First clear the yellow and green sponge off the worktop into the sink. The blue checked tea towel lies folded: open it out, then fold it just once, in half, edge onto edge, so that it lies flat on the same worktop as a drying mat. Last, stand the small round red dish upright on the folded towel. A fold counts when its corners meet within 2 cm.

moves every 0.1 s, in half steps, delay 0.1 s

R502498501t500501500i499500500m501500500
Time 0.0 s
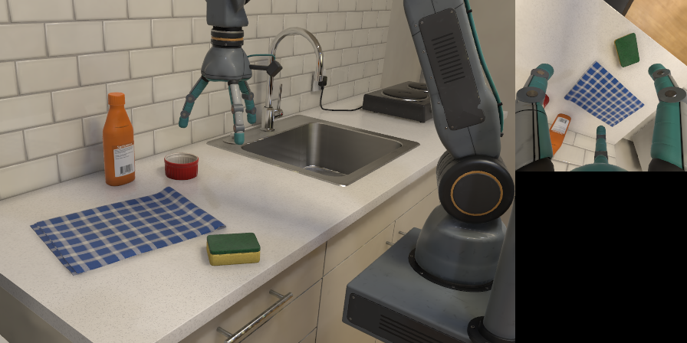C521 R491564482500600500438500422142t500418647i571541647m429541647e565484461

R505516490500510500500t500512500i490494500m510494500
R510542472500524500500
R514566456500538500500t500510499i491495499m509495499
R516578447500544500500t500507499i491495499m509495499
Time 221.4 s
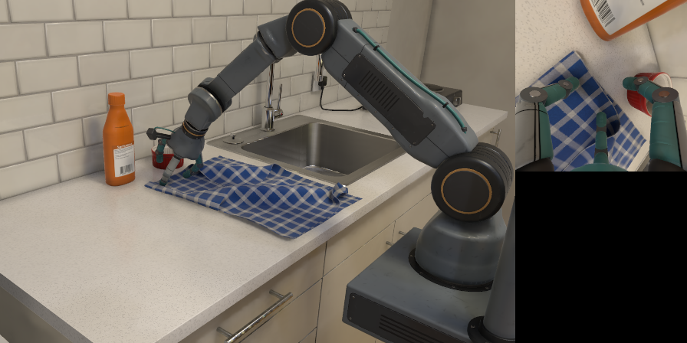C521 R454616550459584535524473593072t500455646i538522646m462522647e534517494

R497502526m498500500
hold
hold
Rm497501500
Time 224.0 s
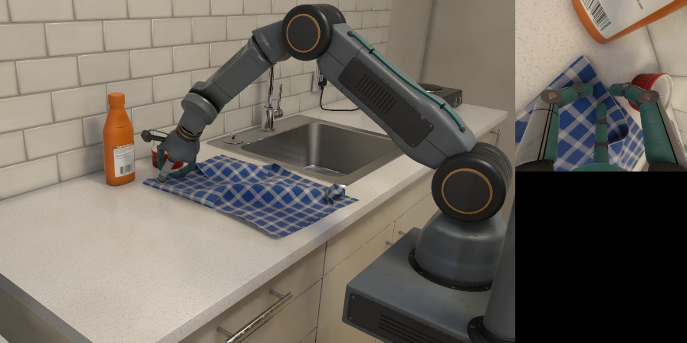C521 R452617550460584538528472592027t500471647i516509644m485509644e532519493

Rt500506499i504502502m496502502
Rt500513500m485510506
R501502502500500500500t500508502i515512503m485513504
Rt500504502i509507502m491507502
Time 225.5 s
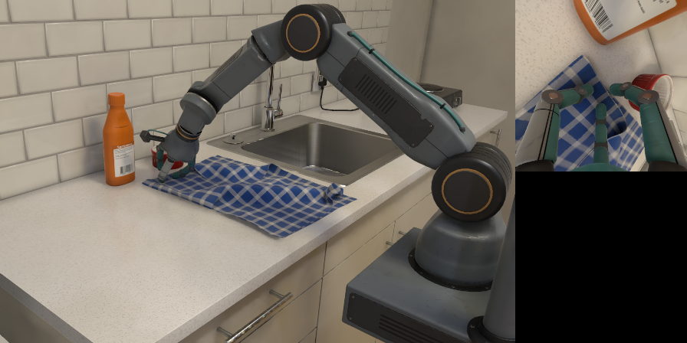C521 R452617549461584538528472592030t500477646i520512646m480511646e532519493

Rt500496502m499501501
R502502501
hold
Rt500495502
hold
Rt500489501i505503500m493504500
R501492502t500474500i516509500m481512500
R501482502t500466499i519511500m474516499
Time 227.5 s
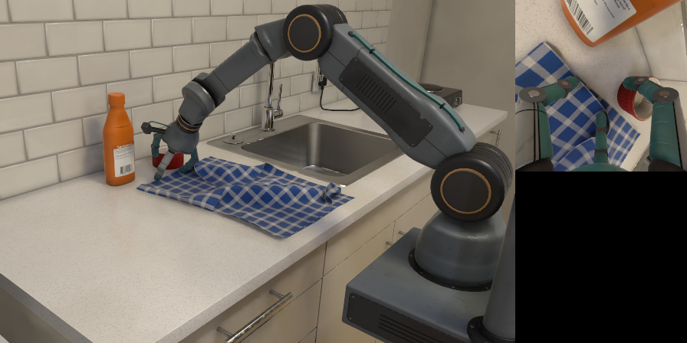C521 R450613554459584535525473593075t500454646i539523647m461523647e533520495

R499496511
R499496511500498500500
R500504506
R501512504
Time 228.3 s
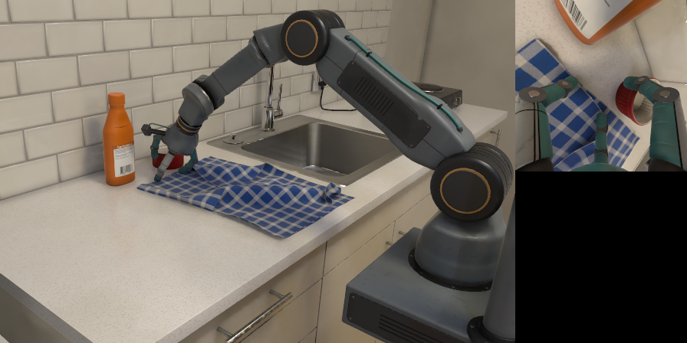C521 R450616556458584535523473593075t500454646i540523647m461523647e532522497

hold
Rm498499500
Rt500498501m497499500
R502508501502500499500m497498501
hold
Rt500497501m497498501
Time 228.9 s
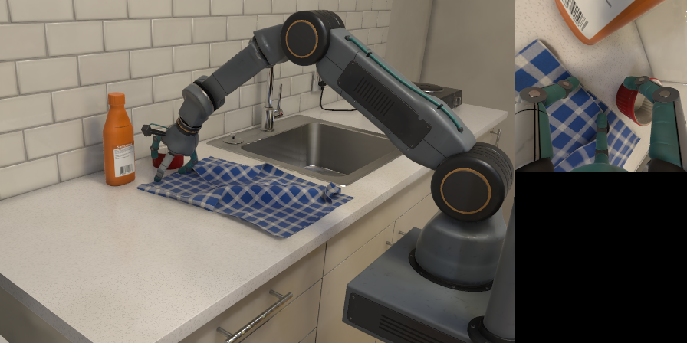C521 R450616556458584535524473593075t500455646i540523647m461524646e532522497

hold
R502510499t500503500i496498500m503496500
R501512498t500508499i490494498m509493498
R501512496t500517497i480488495m520487495
R500510494t500524493i471483489m528482489
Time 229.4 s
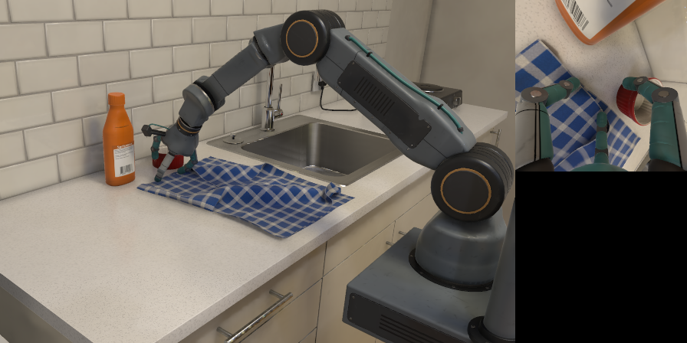C521 R450616556458584535524473593067t500458646i536521646m465522646e532522497

R500506494t500518495i478487492m522487492
R500502494t500488504i513507505m487508505
R502500493t500484506i519511508m481511508
R502500491
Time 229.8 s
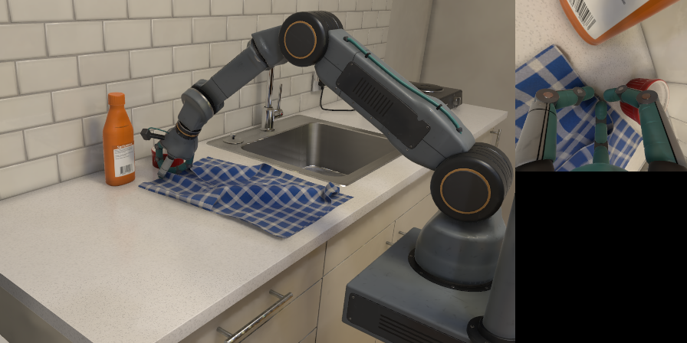C521 R449617555458584535523472593032t500474643i520511643m480512643e532522496

R502506491t500493503i504503502m494503502
R500506492m495502502
R500508492499498498500t500499501i496498499m501499500
R500508492t500506499i487492496m510493497
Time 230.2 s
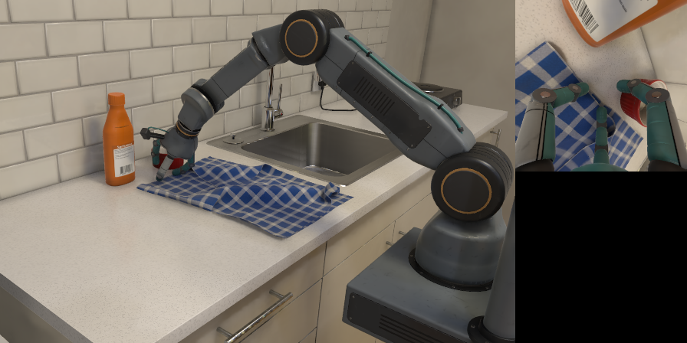C521 R449617554458584535523472593046t500471645i530517647m474516645e532522496

R502508491t500514495i478487490m520487491
R502508491t500519492i473484486m526484486
R502504493t500517493i478488488m522487488
R500500494t500508498i491495497m509494497
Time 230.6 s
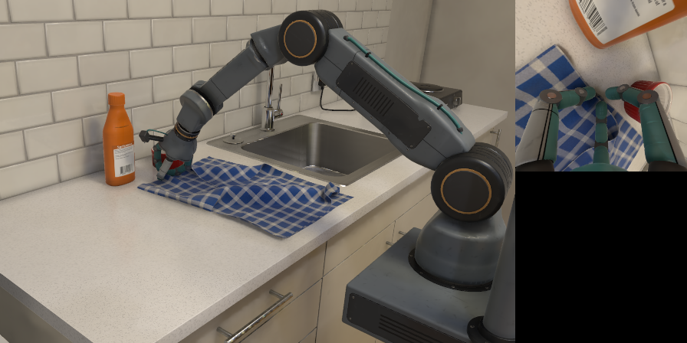C521 R449618552458584535522473594007t500485640i510505638m492505638e531522495

R500498494t500504500i498499501m502497501
R500500494t500502501i500501502m500499502
R500500494t500501501i501502503m499500503
Rt500502502i500502504m499499504
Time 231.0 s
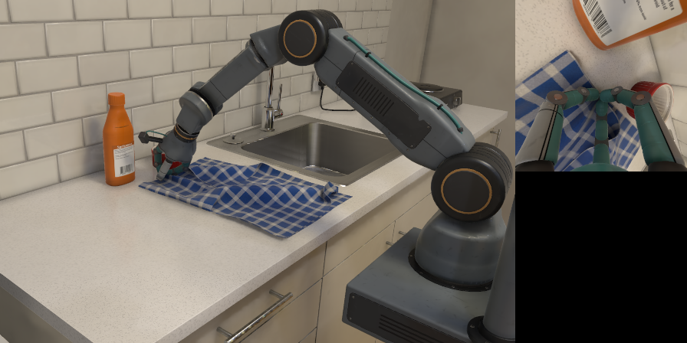C521 R449619551458584535522472593002t500488642i508503640m495504639e531522495

R501500498t500501502i501502503m498499504
Rt500500502i501501502m497499503
Ri501501502m497499503
R502502499500498500500i502501502m496500503
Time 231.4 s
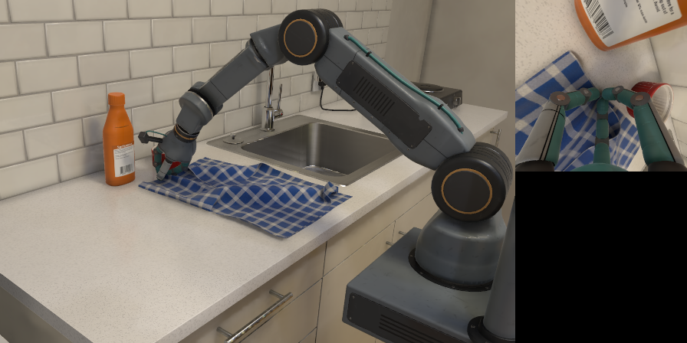C521 R449618551458584535522472593004t500489644i510505644m494506643e531522494

Rt500498501i502501501
Ri502501501m496500502
Rt500498502
Ri501501501m496500502
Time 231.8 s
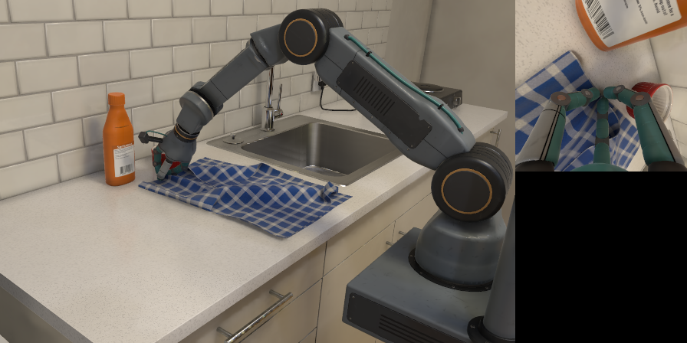C521 R449618551458584535522472594007t500489645i512507646m493507645e531522494

Rt500495502i503502501m493501502
Rt500490502i506504501m489503502
Rt500487501i508505500m487504501
Rt500487502m489504501
Rt500487502m490504501
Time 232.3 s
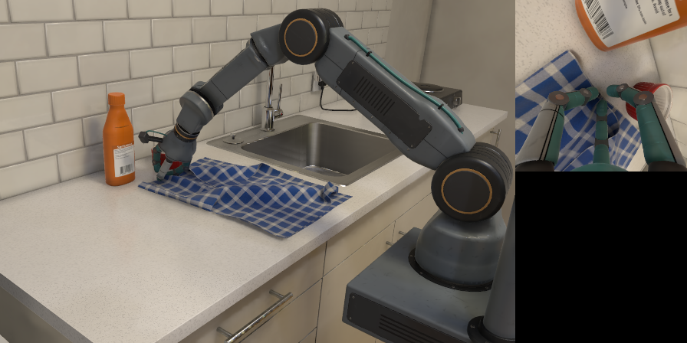C521 R449618551458584535522472594018t500485645i517510647m486509646e531521494

R502506499t500488503m491503502
Rt500488503
Rm493502501
Rt500490504m493502502
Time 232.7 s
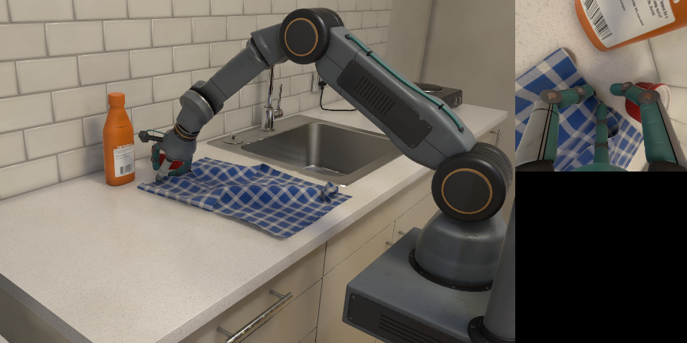C521 R449617551458584535522472594030t500478645i521512646m480513646e531521494

Rt500497502i497498499m500499500
Rt500503500i493496497m507495498
Rt500507498i488493495m512492495
hold
Rt500501500i496498499m504497499
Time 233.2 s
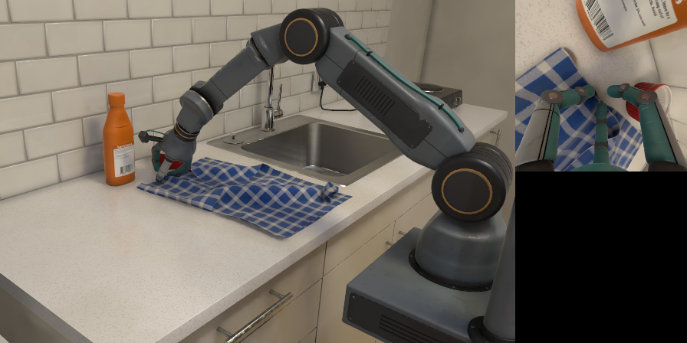C521 R449618550458584534522472594019t500482644i515508644m485510644e531521494

Rt500497502i501501502m499500502
R502500506t500494503i506503503m494503503
R502500508t500488503i512507503m488506503
R503500510t500486504i514508503m487507503
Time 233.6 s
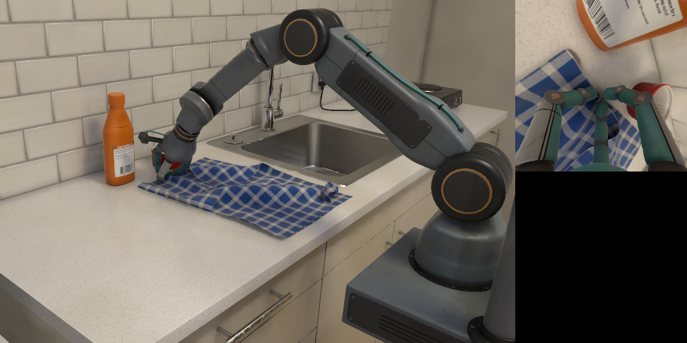C521 R449618550458584534522472594013t500484643i512507644m488507644e531522494

R503500510t500485503i512507502m487507502
R504502507t500484503i508505501m487507502
R505504509t500481503i507504501m486507502
R505504509t500482503i505503500m486507502
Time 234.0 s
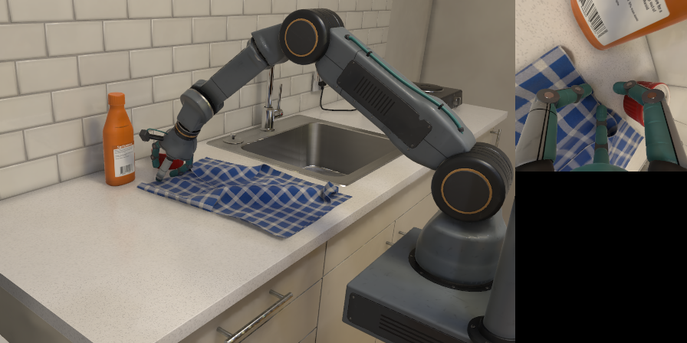C521 R449617552458584535522472594041t500473645i527516647m476515645e532522495

Rt500482503m486507502
R503508503t500484503
Rt500485502m489505501
Rm489505501
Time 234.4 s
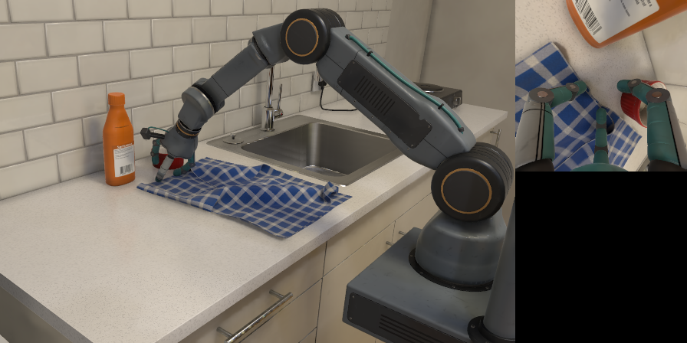C521 R450617553458584535522472594053t500467646i531518647m470517646e532522496

R502510499t500486502
Rt500488502m491505502
R502508499t500499501i495497499m502500501
R502492499t500506499i490494497m509496498
R503468497t500508499i487492496m512494497
R512452486493504498500t500502500i496497499m504497499
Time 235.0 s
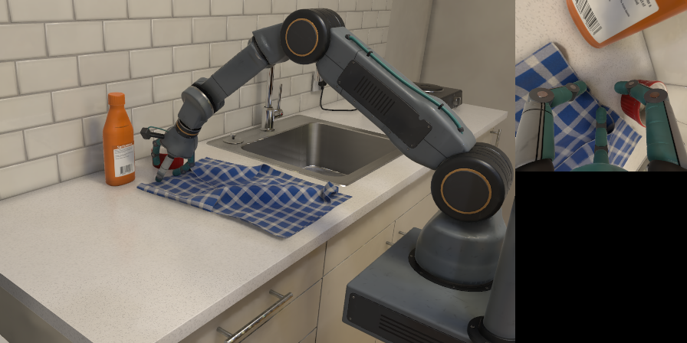C521 R450616553458584534522473594044t500468645i525514645m474515645e532522496

R524444468484506494500t500485502i514508503m487508503
R540456446472512490500t500472502i528516503m473516503
R550470429465514488500t500474501i527516502m474515502
R558478420460516485500
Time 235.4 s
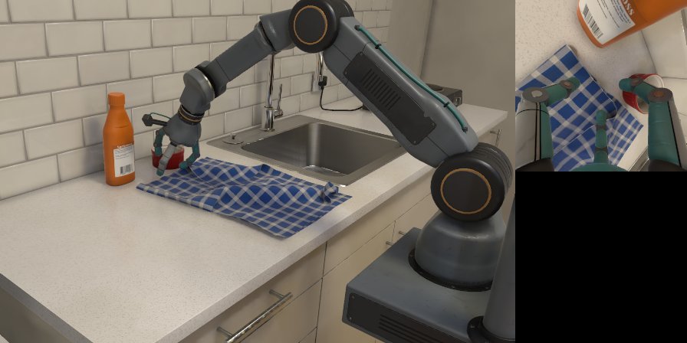C521 R455608545464590525526484595086t500447647i543525647m457525647e536514492

R560480415458518485500
R560482415456518484500
R562482415456518484500
R560482415454518485500
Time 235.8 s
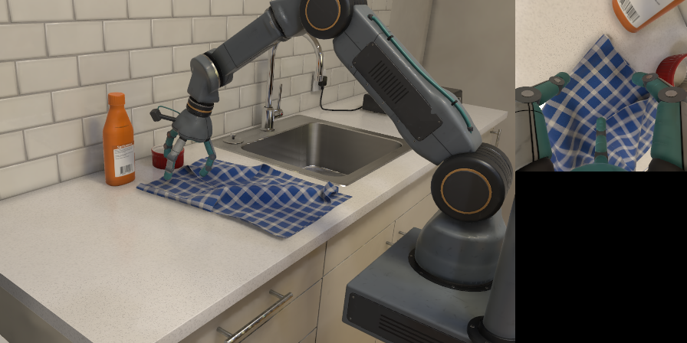C521 R465605530473596506535504593101t500441647i551529647m450529647e541508489

R562482415454518485500
R561484417456518484500
R559488420456518484500
R548512436464514486500
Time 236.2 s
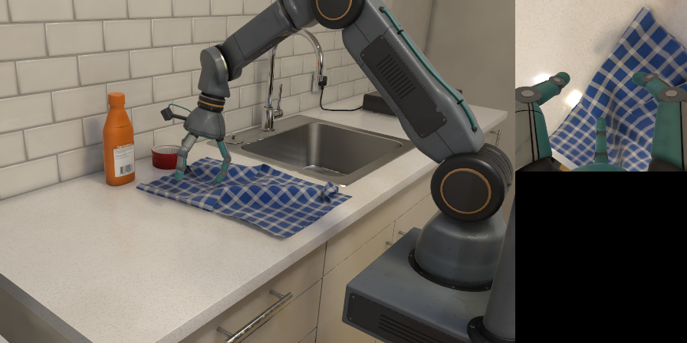C521 R475603515480597484546524585101t500441647i551529647m450529647e545503488

R531540457476508490500
R516546478488504495500
hold
hold
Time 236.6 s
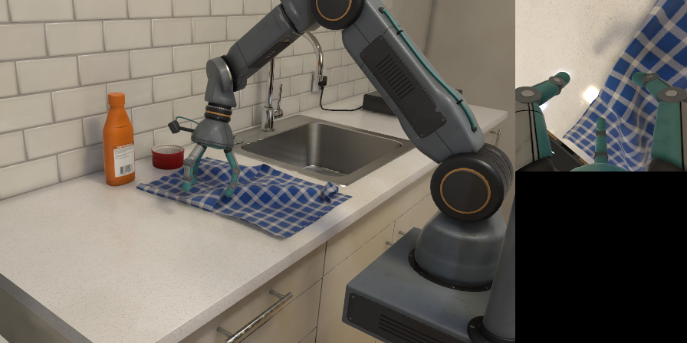C521 R479609510483595475551530581101t500441647i551529647m450529647e544505489

hold
hold
R496520499498500501500
R491540498
R491550498
